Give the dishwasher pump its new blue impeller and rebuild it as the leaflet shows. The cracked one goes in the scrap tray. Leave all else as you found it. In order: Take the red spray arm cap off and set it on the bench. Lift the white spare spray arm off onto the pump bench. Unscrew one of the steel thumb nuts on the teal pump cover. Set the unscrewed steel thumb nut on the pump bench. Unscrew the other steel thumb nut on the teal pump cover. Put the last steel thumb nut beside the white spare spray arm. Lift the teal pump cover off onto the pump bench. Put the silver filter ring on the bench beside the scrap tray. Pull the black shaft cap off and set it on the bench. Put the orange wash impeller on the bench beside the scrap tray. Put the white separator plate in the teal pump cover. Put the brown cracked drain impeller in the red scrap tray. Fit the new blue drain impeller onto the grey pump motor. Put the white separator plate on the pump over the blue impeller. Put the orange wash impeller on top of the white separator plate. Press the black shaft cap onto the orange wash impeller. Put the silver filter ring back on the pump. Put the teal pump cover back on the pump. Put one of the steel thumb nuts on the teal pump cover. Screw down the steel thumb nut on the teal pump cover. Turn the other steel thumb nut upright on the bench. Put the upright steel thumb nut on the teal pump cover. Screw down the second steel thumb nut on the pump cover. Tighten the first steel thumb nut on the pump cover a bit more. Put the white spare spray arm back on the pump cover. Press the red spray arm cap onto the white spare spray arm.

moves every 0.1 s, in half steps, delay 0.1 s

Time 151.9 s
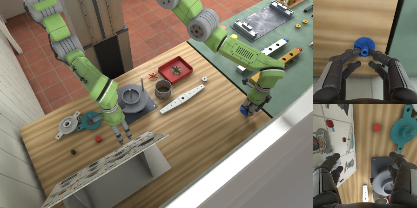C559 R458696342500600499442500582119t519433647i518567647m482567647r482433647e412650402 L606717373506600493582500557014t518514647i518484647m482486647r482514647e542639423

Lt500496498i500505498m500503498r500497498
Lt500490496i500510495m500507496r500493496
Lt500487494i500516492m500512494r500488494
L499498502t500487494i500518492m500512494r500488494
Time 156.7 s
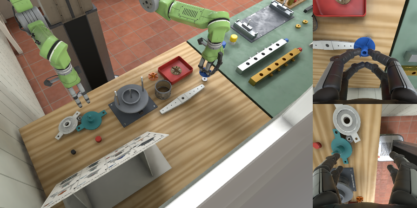C559 R411696383500600499442500582119t519433647i518567647m482567647r482433647e366650443 L559698414506600493582499557011t518512647i518485647m482494643r482506643e494637464

R490502486499492497500 L474486492500512500500
R476504471497484493500 L445472484500526500500
R462504459496476492500 L421462477500536500500
R457506450494470491500 L408456471500542500500
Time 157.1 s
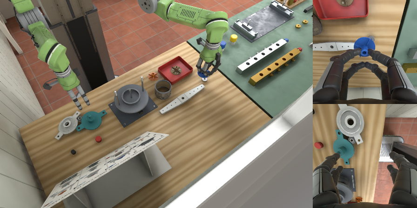C559 R409697378502600499436503577119t519433647i518567647m482567647r482433647e366651443 L552695411505600492588499547011t518512647i518485647m482494643r482506643e488639465

R457508446495470489500 L405454468500546500500
R462508447494472491500 L406454467501546503500
R467506450494474491500 L409454466501546503500
R471504461495478494500 L411454467501546503500
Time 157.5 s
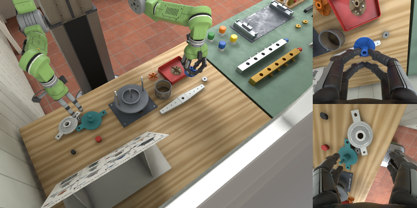C559 R401698367510599497421510561119t519433647i518567647m482567647r482433647e368651439 L533685404502600490599499516011t518512647i518485647m482494643r482506643e479639465

R476502471496482495500 L408454471501546503500
R480502479498486496500 L408454471502546501500
R488502489 L407456469500546500500
L405460468499546502500
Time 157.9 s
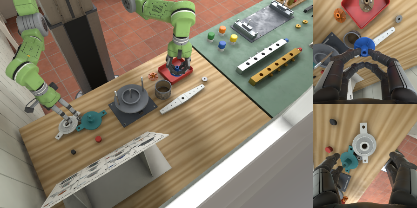C559 R396699361514599497415514551119t519433647i518567647m482567647r482433647e368651436 L514676397499600490598499483011t518512647i518485647m482494643r482506643e471635463

R499498502497500501500 L404468467501546503500
L401478463501546503500
L401488463502546501500
L400494465501544503500
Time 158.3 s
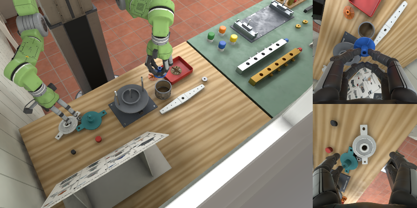C559 R396699360514599496415514550119t519433647i518567647m482567647r482433647e368651436 L493670390496600491587499451011t518512647i518485647m482494643r482506643e464632460

L400498465499544502500
L404502467499544502500
L415518472499540502500
L430534478499532502500
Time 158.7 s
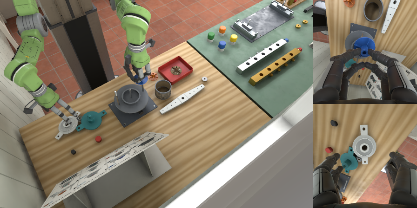C559 R396699360514599496415514550119t519433647i518567647m482567647r482433647e368651436 L473670382493600494567500426011t518512647i518485647m482494643r482506643e458631456

L456546486499520502500
L481546496499510502500
L497528501
L501508503
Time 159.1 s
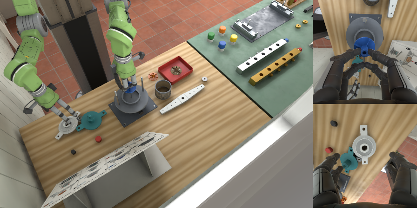C559 R396699360514599496415514550119t519433647i518567647m482567647r482433647e368651436 L465679379491600495557501418011t518512647i518485647m482494643r482506643e456635455

hold
hold
hold
hold
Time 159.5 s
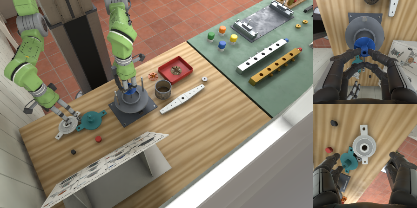C559 R396699360514599496415514550119t519433647i518567647m482567647r482433647e368651436 L465680379491599495557501418011t518512647i518485647m482494643r482506643e456636456

L503500502
R502498504 L505500503
hold
hold
hold
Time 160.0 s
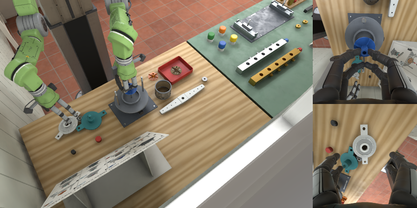C559 R396699361514599496415514550119t519433647i518567647m482567647r482433647e368651436 L465680379491599495557501418011t518512647i518485647m482494643r482506643e456636456

L498502503498500499500
L498504503
L499506504
L499506504
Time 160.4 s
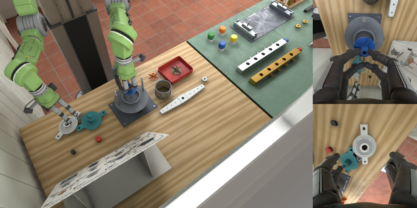C559 R396699361514599496415514550119t519433647i518567647m482567647r482433647e368651437 L465681379492599494557500418011t518512647i518485647m482494643r482506643e456637456

L499506504
L501506503t500488495i500519492
L501508503
L501508503
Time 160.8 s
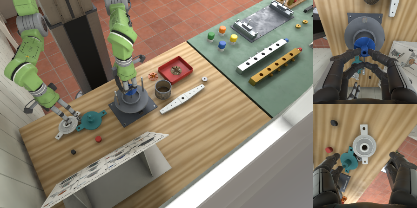C559 R396699361514599496415514550119t519433647i518567647m482567647r482433647e368651436 L465683380492599494557500418011t518512647i518485647m482494643r482506643e456637456

L501504503
hold
hold
L501514503
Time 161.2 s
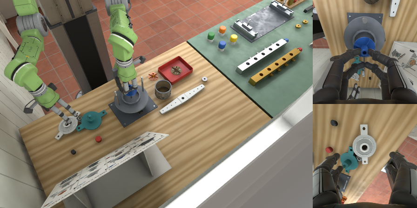C559 R396699361514599496415514550119t519433647i518567647m482567647r482433647e368651436 L465684380492599494557500418011t518512647i518485647m482494643r482506643e456638457

L499532502
L499546502
L498552503e497516508
L499550504
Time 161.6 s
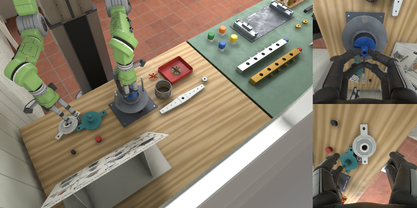C559 R396699361514599496415514550119t519433647i518567647m482567647r482433647e368651437 L465691380492599494557500418011t518512647i518485647m482494643r482506643e455641457

L501542503498498499500
L501524503
hold
hold
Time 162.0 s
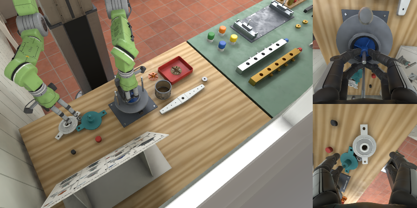C559 R396699361514599496415514550119t519433647i518567647m482567647r482433647e368651437 L465698380492599494557499418011t518512647i518485647m482494643r482506643e455643458

hold
hold
Rt500499500i500501500m500501500r500499500
Rt500497500i500503500m500503500r500497500
Rt500495500i500505500m500505500r500495500
Rt500495500i500505500m500505500r500495500
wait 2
